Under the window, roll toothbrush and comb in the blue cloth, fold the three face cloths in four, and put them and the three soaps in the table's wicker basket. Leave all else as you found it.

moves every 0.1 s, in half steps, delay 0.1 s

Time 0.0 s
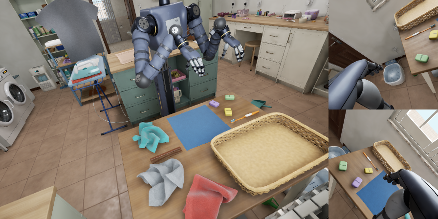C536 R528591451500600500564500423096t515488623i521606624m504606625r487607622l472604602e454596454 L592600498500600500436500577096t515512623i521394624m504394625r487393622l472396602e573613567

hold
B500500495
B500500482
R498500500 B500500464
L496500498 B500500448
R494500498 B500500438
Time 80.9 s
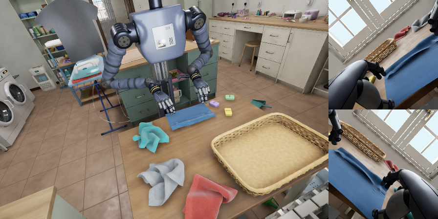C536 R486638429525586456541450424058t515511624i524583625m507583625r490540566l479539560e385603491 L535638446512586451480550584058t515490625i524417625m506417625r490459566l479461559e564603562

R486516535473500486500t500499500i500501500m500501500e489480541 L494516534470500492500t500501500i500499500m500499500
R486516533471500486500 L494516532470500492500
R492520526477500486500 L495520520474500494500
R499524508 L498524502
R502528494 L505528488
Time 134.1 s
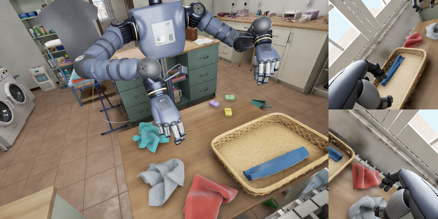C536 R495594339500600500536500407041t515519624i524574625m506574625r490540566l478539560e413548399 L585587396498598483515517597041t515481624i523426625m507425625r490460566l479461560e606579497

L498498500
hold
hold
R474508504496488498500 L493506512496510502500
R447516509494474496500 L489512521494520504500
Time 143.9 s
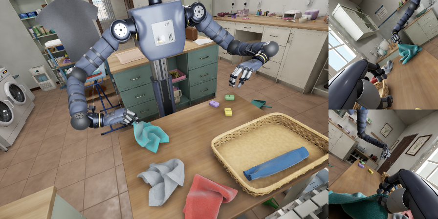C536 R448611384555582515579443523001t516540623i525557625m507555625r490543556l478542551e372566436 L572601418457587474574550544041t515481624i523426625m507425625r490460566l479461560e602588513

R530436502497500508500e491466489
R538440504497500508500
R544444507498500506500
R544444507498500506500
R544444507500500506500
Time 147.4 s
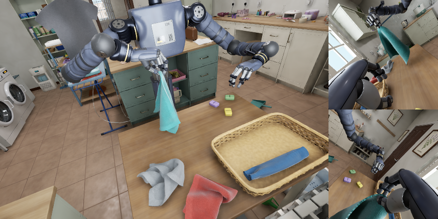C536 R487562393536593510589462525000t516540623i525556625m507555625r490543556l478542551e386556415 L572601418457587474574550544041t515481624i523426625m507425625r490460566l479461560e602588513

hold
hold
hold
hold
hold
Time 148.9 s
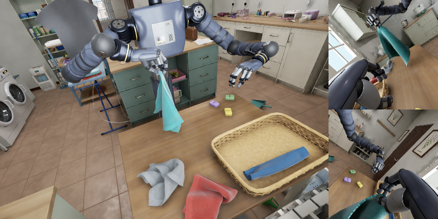C536 R487562393536593510589462525000t516540623i525556625m507555625r490543556l478542551e386556415 L572602418457587475574550545041t515481624i523426625m507425625r490460566l479461560e601589512

R503500512500498502500 L458502475520502499500
R503500516 L458502475520502499500m500498500
R506500524500498500500 L457502477518500499500m500499500
R508498531500496500500 L459502477518500499500t500501500i500499500m500499500
R510498537500496502500 L459500477518502501500
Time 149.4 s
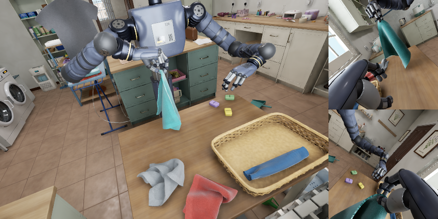C536 R488562398535593510589463527000t516540623i525556625m507555625r490543556l478542551e386556416 L560603412457590491575541552043t515482624i523424625m507424625r490460566l479461560e600588501

R510500539500496502500 L459500477518502501500t500502500i500499500m500499500
R510500539500496502500 L457502477520500499500
R510500539500496502500 L457502477520500499500i500499500m500498500
R510500539500496500500 L457502477518502499500m500499500
R510500539500496500500 L457504477518502499500t500501500i500498500m500499500
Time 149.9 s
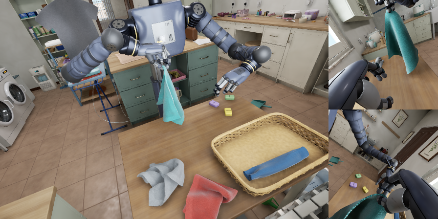C536 R491562408533594511589465530000t516540624i525556625m507555625r490543556l478542551e386556415 L549603406457590508576531558046t515484624i524423625m507422625r490460566l479461560e596587488

R510498537500496502500 L459504477518500499500
R510498533 L459502477518500501500t500502500m500499500
R508500527500498500500e500494498 L459502477518502501500
R505500520500498500500 L461502477518502499500
R501500514500498500500 L475502486
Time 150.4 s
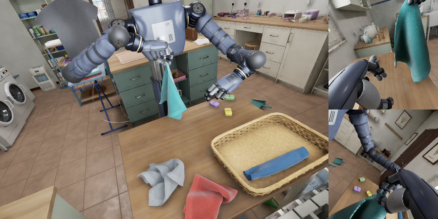C536 R493562416532594512588466533000t516540624i525556625m507555625r490543556l478542551e386556415 L538604401457587525577521561050t515485624i524421625m507421625r490460566l479461560e589585476

R501498510500498500500 L490500495
hold
L502500502500500500500
hold
hold
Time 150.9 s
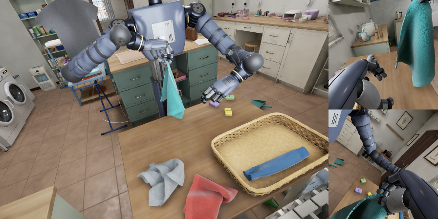C536 R494561418532594512588466534000t516540624i525556625m507555625r490543556l478542551e387556415 L536604400458586527577518561050t515486624i524421625m507421625r490460566l479461560e588585475

hold
hold
hold
hold
hold
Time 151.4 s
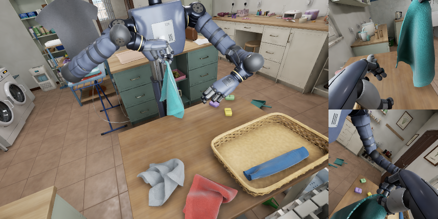C536 R494562418532594512588466534000t516540624i525556625m507555625r490543556l478542551e387556415 L536604400458586527577518561050t515486624i524421625m507421625r490460566l479461560e588585475

hold
hold
hold
hold
hold
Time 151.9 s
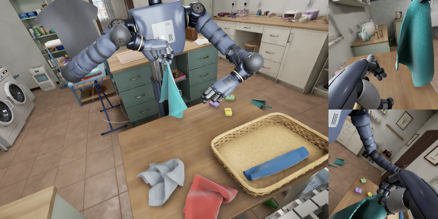C536 R493562418532594512588466534000t516540624i525556625m507555625r490543556l478542551e387556415 L536604400458586527577518561050t515486624i524421625m507421625r490460566l479461560e588585475

hold
hold
hold
hold
hold
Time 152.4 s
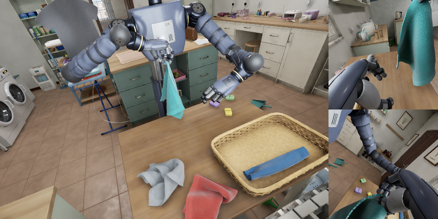C536 R493562418532594512588466534000t516540624i525556625m507555625r490543556l478542551e387556415 L536604400458586527577518561050t515486624i524421625m507421625r490460566l479461560e588585475

hold
hold
hold
L492500497506490504500t500499500
L486500495513482511500
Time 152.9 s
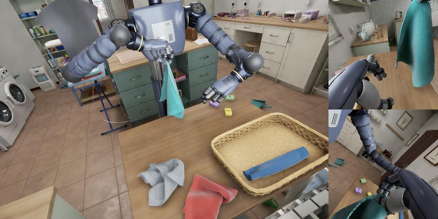C536 R493562418532594512588466534000t516540624i525556625m507555625r490543556l478542551e387556415 L536604400457586527576518562050t515486624i524421625m507421625r490460566l479461560e588586475

L482502493515478513500t501494500i500502500m500503499r500500499l500500499
L482502493515478511500t500498500m500502500r501500500
L482502495515478511500t500495500i500503500m500503500r500500499
L482502495515478511500t500500501m500501501r500500501
L482502495515478513500t500496500m500502500r500500499e497510514
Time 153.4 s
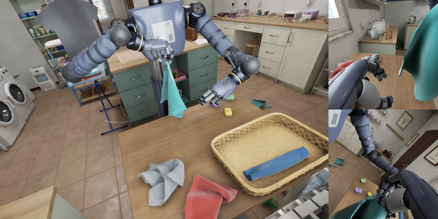C536 R493562418532594512588466534000t516540624i525556625m507555625r490543556l478542551e387556415 L530604398443577529560516578043t515481624i524424625m507424625r490460566l479461559e586589478

L482502495515478513500t500501500i500499500m499500500r500500501
L482504495515478511500i500501500m500501500
L482502495515478511500t500501500i500499500
L482502495515478511500t500495500i500502500m500502500r500500499
L482504497515478513500t500499500r500500499
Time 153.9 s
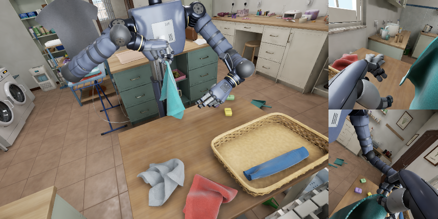C536 R494562418532594512588466534000t516540624i525556625m507555625r490543556l478542551e387556415 L525604396429566526542509591042t515481624i524424625m506425625r490460566l479461559e585593481

L480506501511478515500t500495499i500503500m500503499
L478510507509476517500t500501500m500501500l500500501
L475512512507476516500
L475512512505476516500i500499500
L475512510505476518500i500500501
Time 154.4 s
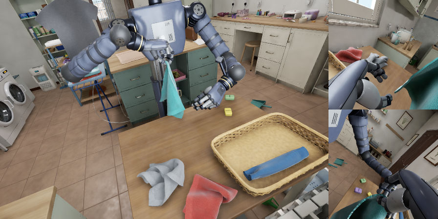C536 R494562418532594512588466534000t516540624i525556625m507555625r490543556l478542551e387556415 L519606397416552515521504598037t515479624i524427625m506427625r490460566l478461560e581599491

L473512510507476518500i500499500
L473512512507476518500t500496500i500502500m500502500l501500499
L475512510507478516500t500499500i500501500m500501500
L484508507503486510500i500501500
Lt500502500r500500501
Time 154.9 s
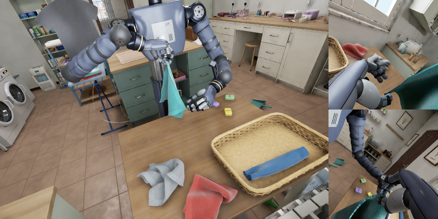C536 R493562418532594512588466534000t516540624i525556625m507555625r490543556l478542551e387556415 L512609399407538499499500600035t515477624i524427625m506428625r490460566l479461559e576606500

hold
hold
hold
R500500502
hold
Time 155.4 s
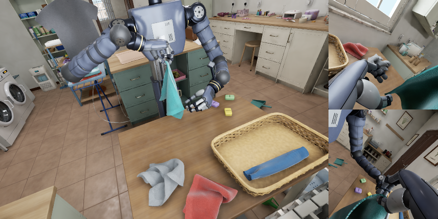C536 R494562418532594512588466534000t516540624i525556625m507555625r490543556l478542551e387556415 L512609399407537498498500600036t515479624i523428625m506428625r490460566l479461559e575606501

hold
hold
hold
hold
R500500500
